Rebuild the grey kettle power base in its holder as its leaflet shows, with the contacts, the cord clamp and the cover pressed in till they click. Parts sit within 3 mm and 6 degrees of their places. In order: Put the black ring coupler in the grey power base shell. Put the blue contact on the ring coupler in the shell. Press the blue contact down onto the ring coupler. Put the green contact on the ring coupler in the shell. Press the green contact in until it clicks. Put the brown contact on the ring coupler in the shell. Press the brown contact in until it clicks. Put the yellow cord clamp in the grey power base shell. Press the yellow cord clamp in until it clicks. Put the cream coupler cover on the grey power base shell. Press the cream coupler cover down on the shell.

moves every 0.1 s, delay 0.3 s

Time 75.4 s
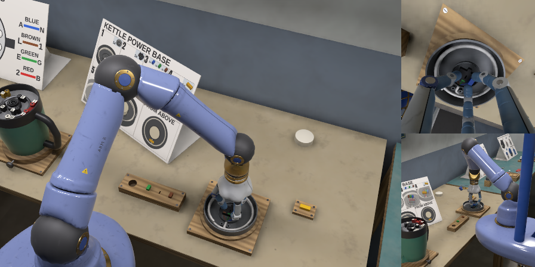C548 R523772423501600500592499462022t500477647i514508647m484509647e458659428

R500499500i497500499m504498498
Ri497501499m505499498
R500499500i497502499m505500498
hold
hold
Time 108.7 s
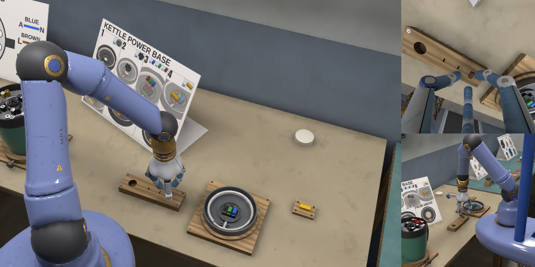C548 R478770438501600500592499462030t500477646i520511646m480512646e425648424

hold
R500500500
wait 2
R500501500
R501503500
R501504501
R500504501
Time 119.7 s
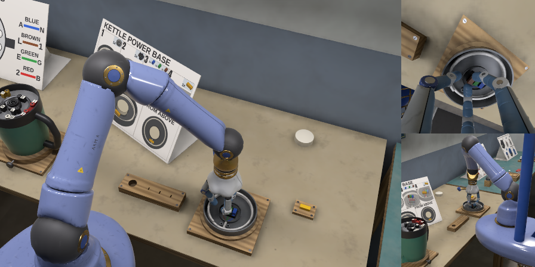C548 R516771426501600500594499467021t500477646i515509647m486507646e453656427

R500500500
hold
hold
R500501500
hold
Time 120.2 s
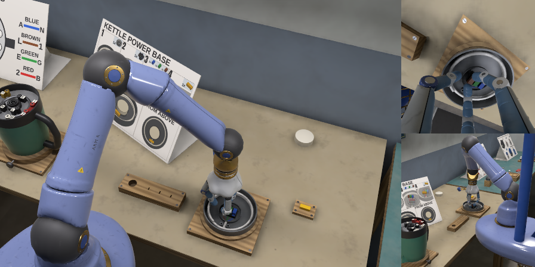C548 R516771426501600500594499467021t500477646i515509647m486507646e453656427

R500501499
R500502499
R500502500
hold
hold
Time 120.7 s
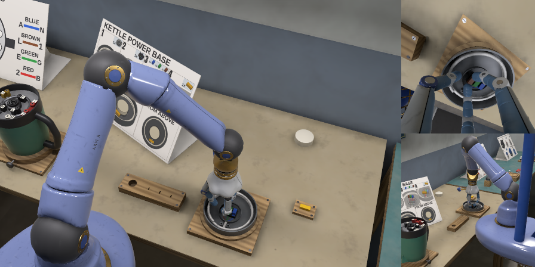C548 R516772426501600500594499467021t500477646i515509647m486507646e454656427

R499501500
hold
R500500500
hold
hold
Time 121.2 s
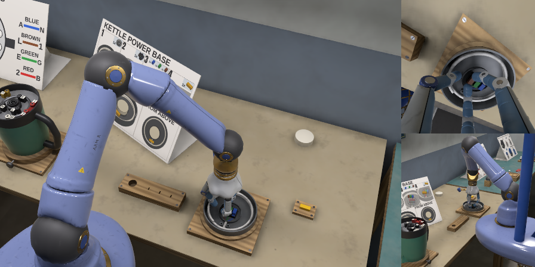C548 R516772426501600500594499467021t500477646i514509647m486507646e454656427

Ri502501500m498501500
hold
hold
Ri502501500m498501500
Ri502501500
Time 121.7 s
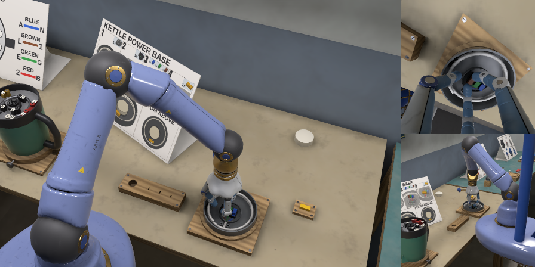C548 R516772426501600500594499467023t500477646i515509647m485508646e454656427

Rm498501500
Ri502501500m498502500
Rm498502500
Ri502501500
hold
Ri501500499
hold
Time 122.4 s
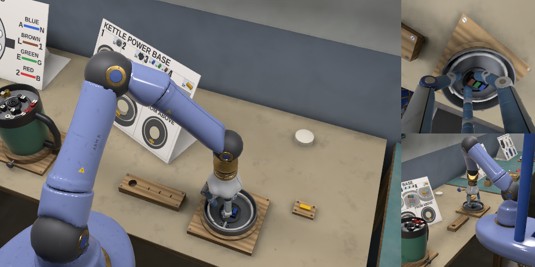C548 R516772426501600500594499467029t500477646i519512647m481511647e454656427

hold
R500498500
R500497500
R500496500
R500495500500501500500
R501495500500502500500
R502496500500503500500
